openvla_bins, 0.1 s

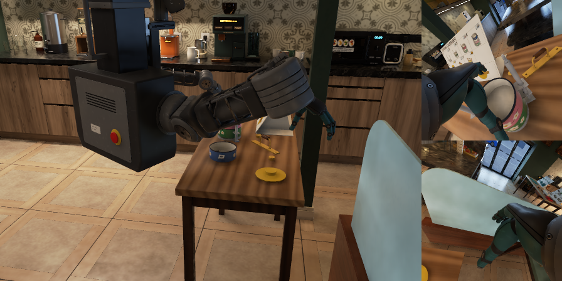R 313 -33 1102, 5 87 50, 90 18 -39, 96, tips 15 -12 123, 21 106 124, 4 106 125, -13 107 122. L 96 -129 1750, 9 90 43, -92 25 -32, 96, tips 15 36 106, 21 -130 107, 4 -130 108, -13 -131 105. Base. Camera 1438, 0 -93 -38

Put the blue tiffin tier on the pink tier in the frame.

128 128 128 128 128 128 255 128 128 128 128 128 128 128 128 128 128 128 128 126 117 117 131 132 126 255 128 128 128 128 128 128 128 128 128 128 128 128 128 128 128
